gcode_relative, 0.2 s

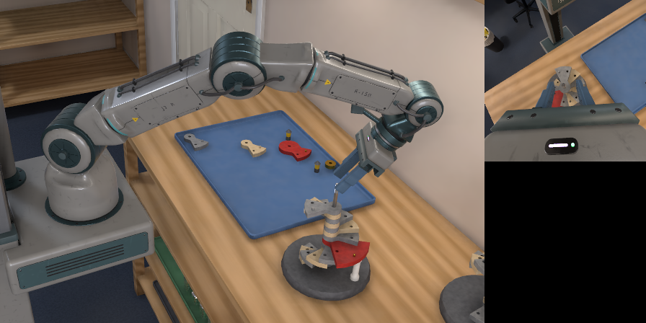R 523 -276 246, -49 29 -82, 50 86 0, 42. Base. Camera -186 -1152 1024, 40 73 -56, 89 -46 3

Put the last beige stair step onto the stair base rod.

G91 G1 X5.2 Y20.6 Z12.4 A-0.2 B0.1 C5.9 S42.2
